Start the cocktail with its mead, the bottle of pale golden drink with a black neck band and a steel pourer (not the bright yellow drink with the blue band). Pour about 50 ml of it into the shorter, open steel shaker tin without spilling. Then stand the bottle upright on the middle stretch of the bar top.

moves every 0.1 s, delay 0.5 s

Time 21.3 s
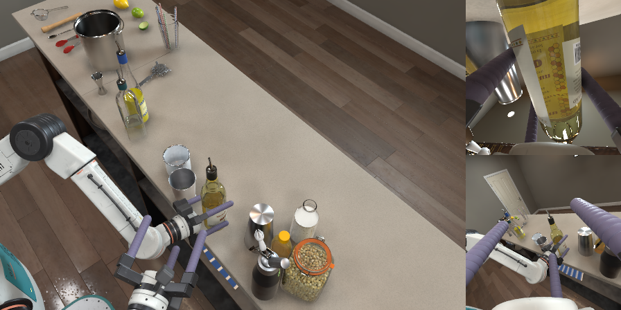C554 R467690342524507597588456481116e426759220 L490765400581518556443500582103e372696411

L498500500500500500514
hold
hold
hold
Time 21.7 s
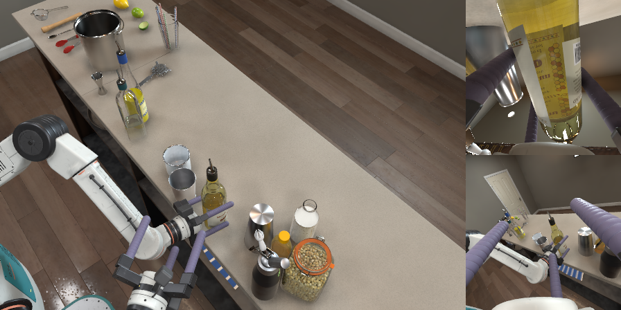C554 R467689341524507597588456481116e426759220 L490766400581517556444500583103e373699412

hold
hold
L496499498
L494498496
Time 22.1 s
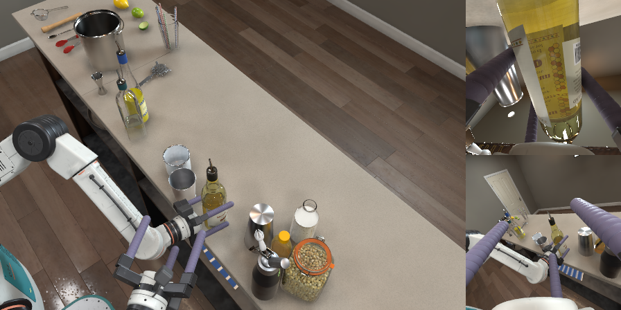C554 R467690341524507597588456481116e426759220 L490766400581517556443500583112e373699412

L489497492
L481496488
L473495482
L466493478
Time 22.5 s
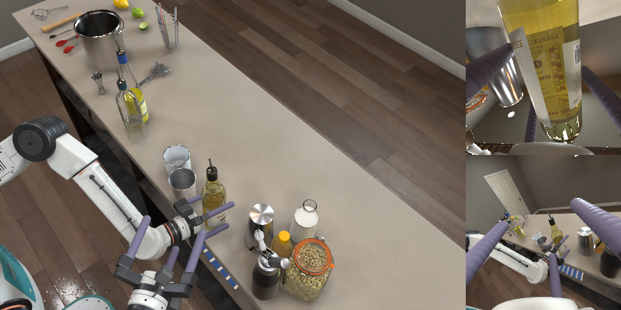C554 R467690341524507597588456481116e426759220 L490766400581518556443500583116e373699412

L462491475
L460486474e489481487
L463481476e487481489
L468475480e485480491
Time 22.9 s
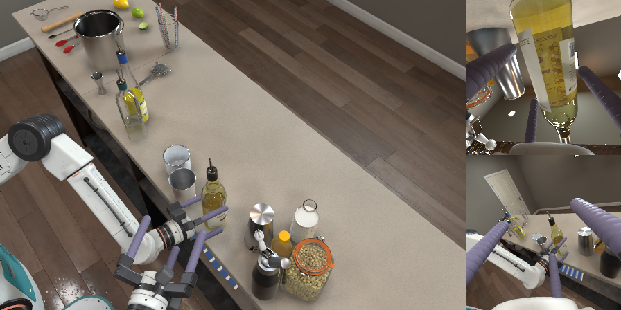C554 R467690341524507597588456481116e426759220 L486766396581518555444500583116e371696410

L475476485e486483493
L483481490e490489495
L491489495e495496497
L496495498
